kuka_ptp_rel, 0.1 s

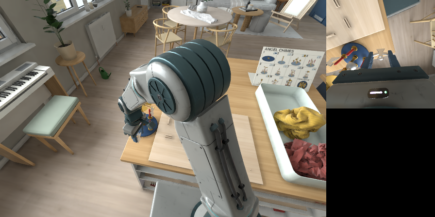R joints -54 26 -5 115 3 40 -27, 345 344 178, -1 -1 -100, -96 27 1, 43. Torso joints 614. Base. Head 10 48. Camera 1 164 783, 66 12 -74, 17 -99 0

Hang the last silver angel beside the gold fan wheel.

PTP_REL {A1 0.29, A2 -0.16, A3 1.39, A4 -0.67, A5 -0.30, A6 0.67, A7 -2.58}
GRIP(32.9)
